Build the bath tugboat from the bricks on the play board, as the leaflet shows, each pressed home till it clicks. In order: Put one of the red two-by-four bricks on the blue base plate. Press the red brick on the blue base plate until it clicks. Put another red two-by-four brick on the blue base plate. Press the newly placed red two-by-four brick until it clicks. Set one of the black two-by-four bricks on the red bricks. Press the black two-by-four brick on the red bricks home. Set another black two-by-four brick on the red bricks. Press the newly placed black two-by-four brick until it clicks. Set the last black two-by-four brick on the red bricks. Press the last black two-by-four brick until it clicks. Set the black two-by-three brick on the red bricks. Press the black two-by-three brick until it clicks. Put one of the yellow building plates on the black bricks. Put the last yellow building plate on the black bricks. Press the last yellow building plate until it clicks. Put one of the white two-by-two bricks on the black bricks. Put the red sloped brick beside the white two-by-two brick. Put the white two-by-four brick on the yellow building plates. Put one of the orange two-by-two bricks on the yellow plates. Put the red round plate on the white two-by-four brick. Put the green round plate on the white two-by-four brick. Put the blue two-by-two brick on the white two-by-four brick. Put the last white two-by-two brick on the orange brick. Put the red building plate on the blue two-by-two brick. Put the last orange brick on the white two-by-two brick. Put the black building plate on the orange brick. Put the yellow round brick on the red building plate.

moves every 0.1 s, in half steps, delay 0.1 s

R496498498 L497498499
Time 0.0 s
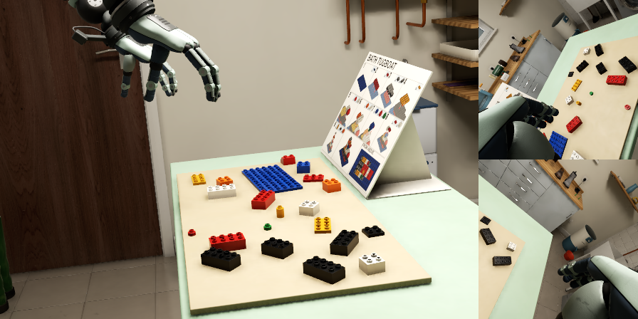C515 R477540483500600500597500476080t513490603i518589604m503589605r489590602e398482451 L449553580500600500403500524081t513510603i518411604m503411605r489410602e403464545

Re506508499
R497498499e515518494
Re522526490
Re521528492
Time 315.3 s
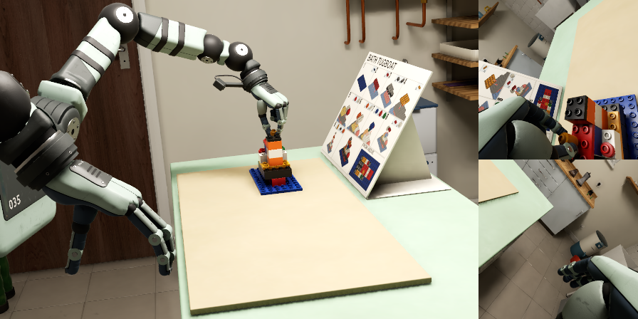C515 R465570408500600500600500500080t513490603i518589604m503589605r489590602e379537398 L512591629500600499420500559003t514472604i513449605m506463553r492465547e430521622

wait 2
L500498500
hold
L498498501t500488496r499499499
hold
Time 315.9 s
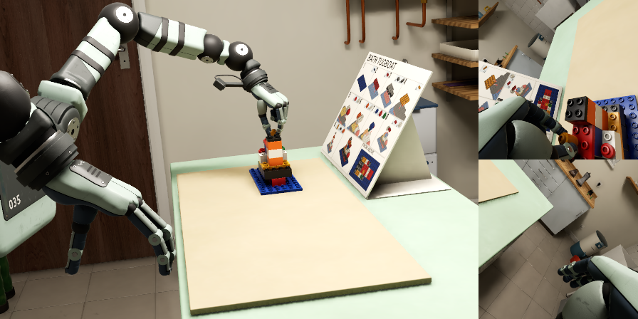C515 R465570408500600500600500500080t513490603i518589604m503589605r489590602e379537398 L512591629500600499420500559003t514472604i513449605m506463553r492465547e430521622

hold
hold
L500500500
L500502500
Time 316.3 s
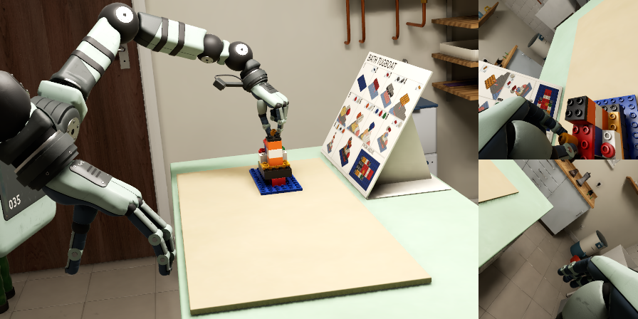C515 R465570408500600500600500500080t513490603i518589604m503589605r489590602e379537398 L512591629500600499420500559003t513472604i513449605m506463553r491464547e430521622

L497502499
L497502499
hold
hold
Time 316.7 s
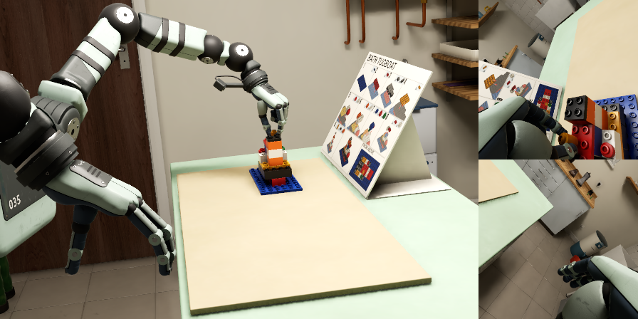C515 R465570408500600500600500500080t513490603i518589604m503589605r489590602e379537398 L513591629500600499420500559003t513472604i513449605m506463553r491464547e430521622

L497496499
L497494499
L498494501
hold
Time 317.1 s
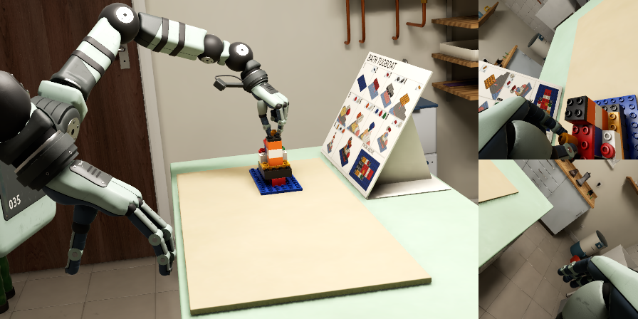C515 R465570408500600500600500500080t513490603i518589604m503589605r489590602e379537398 L513591629500600499420500559003t513472604i513449605m506463553r491464547e430521622

L497500499
L497504499
hold
L497502499
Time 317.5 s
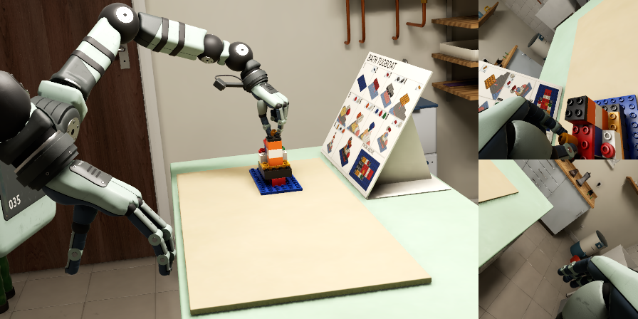C515 R465570408500600500600500500080t513490603i518589604m503589605r489590602e379537398 L513591629500600499420500559003t513472604i513449605m506463553r491464547e430521622

hold
hold
hold
L500504500
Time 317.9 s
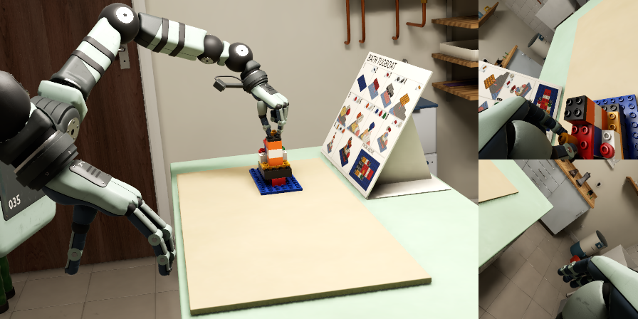C515 R465570408500600500600500500080t513490603i518589604m503589605r489590602e379537398 L513591629500600499420500559003t513472604i513449605m506463553r491464547e430521622

L500508500
L498512501
L497512499
hold
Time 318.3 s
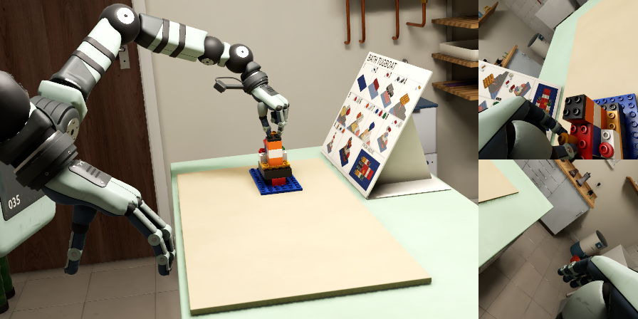C515 R465570408500600500600500500080t513490603i518589604m503589605r489590602e379537398 L513592629500600499420500559003t513472604i513449605m506463553r491464547e431521622

L498508501498500501500
hold
hold
L497506502t501490497i501509497
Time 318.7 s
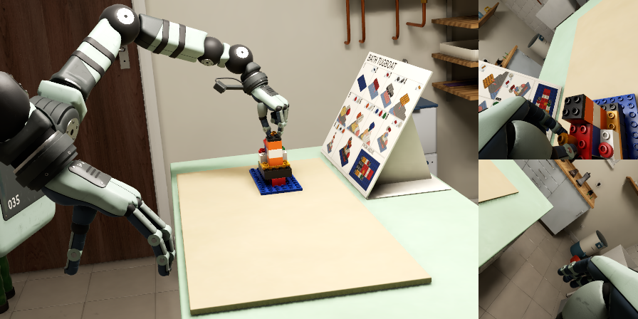C515 R465570408500600500600500500080t513490603i518589604m503589605r489590602e379537399 L513592629500600499420501560004t513472604i513449605m506463553r491464547e431522623

L497502502t500497499i500503499
L498494501t500501500i500499500
L498482501
L498468501t500501500
L497458499t500501500i500499500
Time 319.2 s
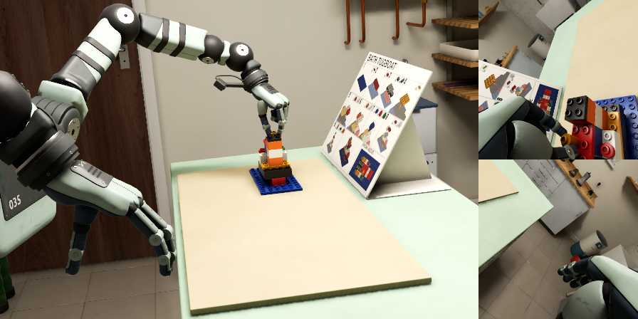C515 R465570408500600500600500500080t513490603i518589604m503589605r489590602e379537398 L513589629499600498420501559006t513474604i513447605m506463553r491464547e430521622

L493458492500498500500t500504500i500497500m500500501r500500501
L494460485500496500500t500507500i500493500m500500503r500501504
L491456473502490499500t500510500i500490500m500501504r501503505
L486448460502484499500t500511500i500488500m500500505r501502506e478452462
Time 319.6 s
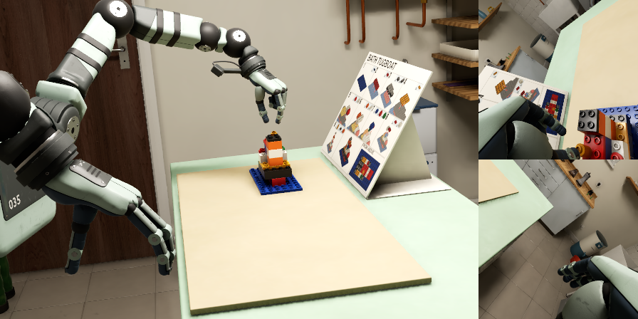C515 R465570408500600500600500500080t513490603i518589604m503589605r489590602e379537398 L512582627500600498418501558013t512478604i513443605m506463555r491464549e428517620

L483440450502480499500t500512500i500488500m500500505e484438436
L481438447500480500500m499500505r500500504e491438417
L482444448500482500500e494448418
L484458456501484502500m500500502e492462431
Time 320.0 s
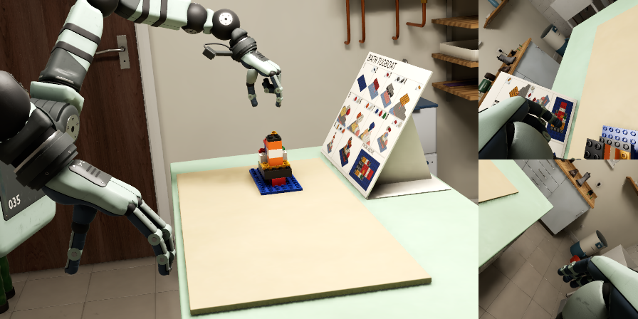C515 R465570408500600500600500500080t513490603i518589604m503589605r489590602e379537398 L509569616500600500411500545031t512490605i513430605m505463561r492466554e424505608

L488476468e496476454
L492490479e498488473
L495498491
hold
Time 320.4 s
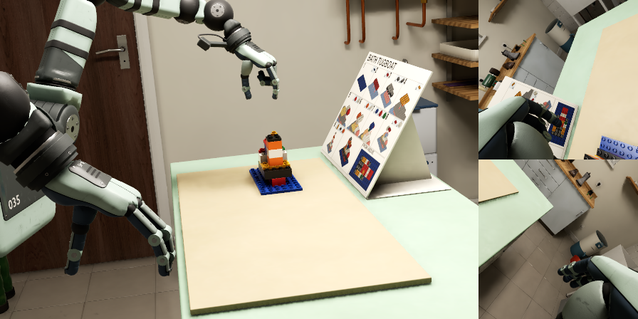C515 R465570408500600500600500500080t513490603i518589604m503589605r489590602e379537398 L507565610500600500408500540033t512492604i513429605m505463562r492466555e422499597

hold
hold
hold
hold
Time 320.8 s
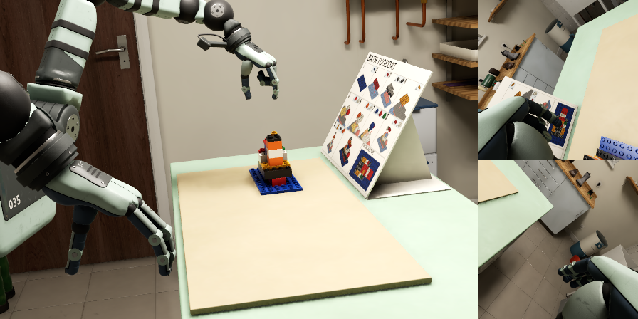C515 R465570408500600500600500500080t513490603i518589604m503589605r489590602e379537398 L507565610500600500409500540033t512492604i513429605m505463562r492466555e422499597

hold
hold
hold
L498500501
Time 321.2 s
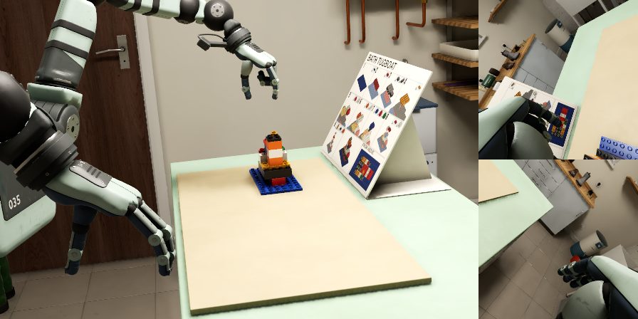C515 R465570408500600500600500500080t513490603i518589604m503589605r489590602e379537398 L507565610500600500409500541033t512492604i513429605m505463562r492466555e422499597

done
